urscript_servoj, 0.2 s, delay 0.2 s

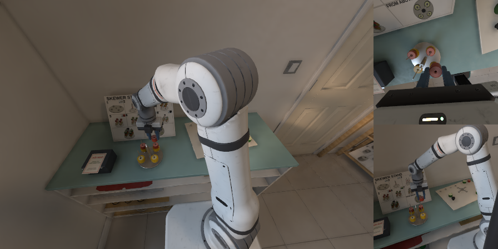R joints -36 16 109 -1 56 43, 443 274 178, 0 -1 -100, -12 -99 1, 30. Torso joints 455. Base. Camera 6 143 671, 72 -6 -69, -9 -100 0
servoj([-0.6245, 0.2771, 1.8950, -0.0093, 0.9756, 0.7466])
rq_move(185)
set_torso([0.455])
set_base([0.000, 0.000, 0.0000])

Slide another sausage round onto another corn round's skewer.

servoj([-0.8012, 0.3294, 1.8226, -0.0015, 0.9890, 0.9109])
rq_move(255)
